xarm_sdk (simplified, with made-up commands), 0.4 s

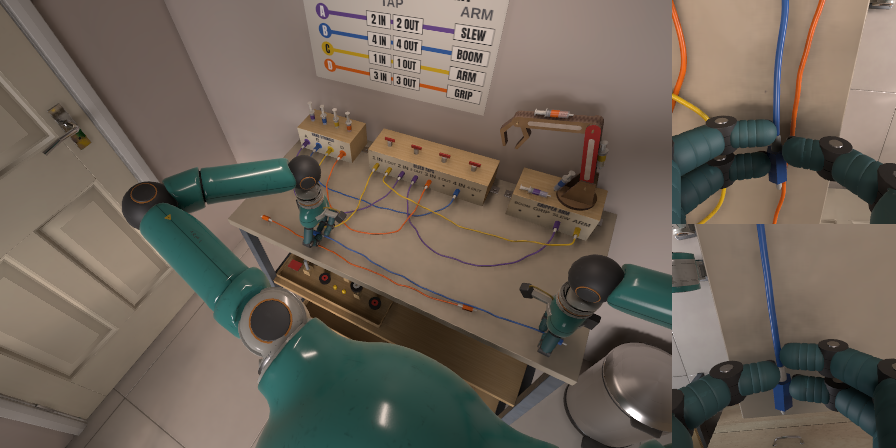R 380 -171 36, 0 0 -100, 100 -6 0, 2, tips 0 -11 129, 12 6 131, -12 10 131. L 381 370 35, 0 0 -100, -100 -3 0, 5, tips 0 8 129, 12 -13 129, -12 -15 130. Base. Camera -33 -37 826, 47 39 -79, 51 -85 -12
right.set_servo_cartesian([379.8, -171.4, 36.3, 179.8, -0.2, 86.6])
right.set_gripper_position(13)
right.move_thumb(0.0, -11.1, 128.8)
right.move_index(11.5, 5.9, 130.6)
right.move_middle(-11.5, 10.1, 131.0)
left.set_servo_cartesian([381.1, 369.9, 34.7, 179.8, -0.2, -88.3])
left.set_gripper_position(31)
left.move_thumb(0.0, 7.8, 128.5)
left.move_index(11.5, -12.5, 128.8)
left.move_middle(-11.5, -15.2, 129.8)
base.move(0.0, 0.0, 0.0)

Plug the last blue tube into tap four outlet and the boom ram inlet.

right.set_servo_cartesian([399.7, -160.6, 45.1, 179.5, -2.0, 95.2])
right.set_gripper_position(0)
right.move_thumb(0.0, -9.0, 127.8)
right.move_index(11.5, 4.1, 129.6)
right.move_middle(-11.5, 6.6, 129.4)
left.set_servo_cartesian([399.5, 346.6, 45.3, 180.2, -0.5, -97.6])
left.set_gripper_position(0)
left.move_thumb(0.0, 0.8, 123.5)
left.move_index(11.5, -8.4, 127.8)
left.move_middle(-11.5, -8.2, 126.9)
base.move(0.1, 0.2, 0.0)
